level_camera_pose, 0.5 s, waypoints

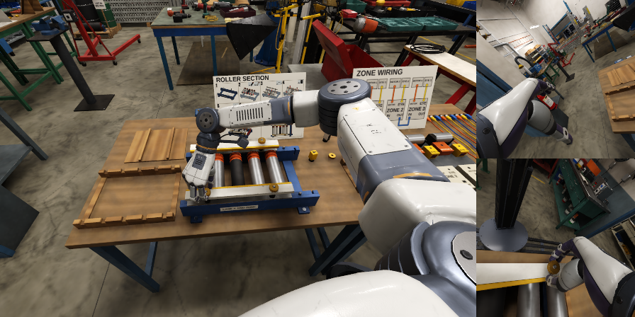R -100 531 363, 0 100 0, -42 0 -91, 30, tips 15 22 125, 24 62 125, 7 72 125, -10 40 66, -22 39 59. L -530 178 88, -19 91 38, 41 42 -81, 96, tips 15 12 123, 21 -106 124, 4 -106 125, -13 -107 122, -28 -104 102. Base. Camera 663, 0 72 69, 100 0 0
R475633341500600500458500409030t500500500i500500500m500500500r500500500l500500500 L368545272481591538541542419096t500500500i500500500m500500500r500500500l500500500 B500500500

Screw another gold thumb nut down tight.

R475633341500600500458500409003t504543483i495476490m499478492r500500495l501500495 L367545272
